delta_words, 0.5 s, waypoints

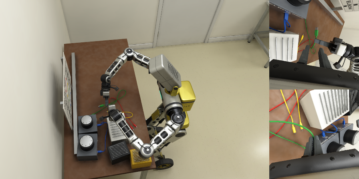R -148 1543 967, 3 84 -54, 7 -54 -84, 4. L -120 1464 869, -29 70 65, -12 -70 70, 28. Base. Camera 1704, 4 81 58, 100 -5 0

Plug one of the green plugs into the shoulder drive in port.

R right 38 up 9 near 27 tipnear 10 cw 8 tipright 4 close 3 L right 0
